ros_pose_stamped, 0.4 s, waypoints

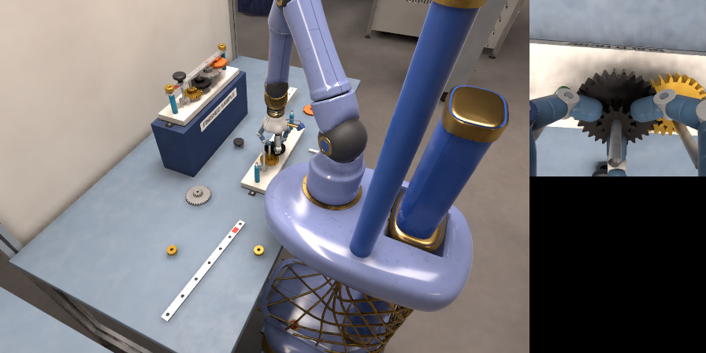R 332 -215 58, 1 -1 -100, 40 92 -1, 28, tips 0 -23 132, 19 10 132, -19 10 132. Base. Camera -44 604 822, 32 -62 -71, -89 -45 0
pose: {position: {x: 0.3323, y: -0.2154, z: 0.0579}, orientation: {x: 0.204, y: 0.979, z: -0.006, w: 0.005}}
gripper: {position: 0.0278}
thumb: {thumb_x: 0.0000, thumb_y: -0.0231, thumb_z: 0.1321}
index: {index_x: 0.0189, index_y: 0.0098, index_z: 0.1315}
middle: {middle_x: -0.0189, middle_y: 0.0098, middle_z: 0.1317}
base: {forward: 0.0000, left: 0.0000, turn_left: 0.000}

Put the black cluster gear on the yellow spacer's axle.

pose: {position: {x: 0.3319, y: -0.2153, z: 0.0590}, orientation: {x: 0.204, y: 0.979, z: -0.006, w: 0.006}}
gripper: {position: 0.0266}
thumb: {thumb_x: 0.0000, thumb_y: -0.0241, thumb_z: 0.1320}
index: {index_x: 0.0199, index_y: 0.0099, index_z: 0.1315}
middle: {middle_x: -0.0199, middle_y: 0.0099, middle_z: 0.1317}
base: {forward: 0.0001, left: 0.0006, turn_left: 0.000}
